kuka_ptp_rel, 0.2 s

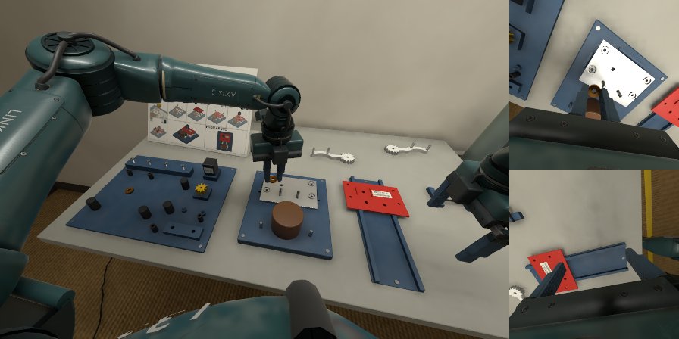R joints 102 69 -100 115 -85 90 -44, 400 -309 937, 0 0 -100, -100 0 0, 110. L joints 105 18 -109 87 -74 77 -94, 484 48 921, 0 0 -100, 36 -93 0, 21. Torso joints 344. Base. Head 12 42. Camera 111 17 1279, 73 15 -67, 21 -98 0

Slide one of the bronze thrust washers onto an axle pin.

L: PTP_REL {A1 -1.33, A2 -3.43, A3 -0.35, A4 -2.97, A5 -0.13, A6 -0.86, A7 0.49}
L: GRIP(0.4)
